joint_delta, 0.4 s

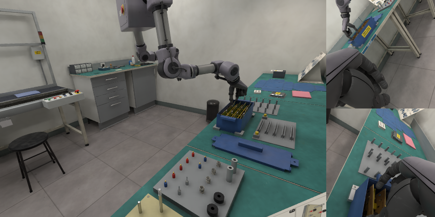R joints -3 8 95 17 -55 -15, 460 -292 97, 1 0 -100, 97 23 1, 32, tips 15 14 124, 23 78 125, 5 44 74, -11 40 66, -27 38 59. L joints 8 26 86 68 -96 -95, 407 324 133, 5 -9 -99, 10 99 -9, 8, tips 15 -35 124, 21 -58 125, 5 -58 125, -11 -40 66, -27 -38 59. Torso joints 645. Base. Camera -273 -985 427, 34 87 -36, 92 -39 -6

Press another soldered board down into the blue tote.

R514548492648478352500t500500500i500501500m500500500r500500500l500500500 L500500500500500500501t500500500i500500500m500500500r500500500l499500500 B500500500
